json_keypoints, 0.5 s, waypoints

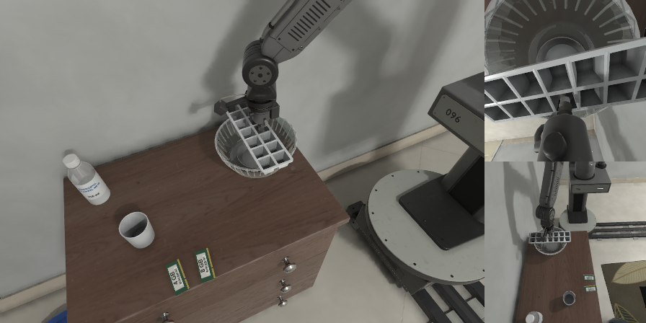R 544 -252 82, 0 0 -100, 0 -100 0, 40. Camera 759 215 607, -20 -60 -77, -92 39 -6
{"arm": {"points": [543.4, -251.6, 202.2, 543.7, -221.7, 82.2, 543.7, -281.7, 82.3]}}

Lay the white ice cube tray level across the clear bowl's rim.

{"arm": {"points": [540.0, -249.9, 252.7, 540.0, -219.9, 132.7, 540.0, -279.9, 132.7]}}
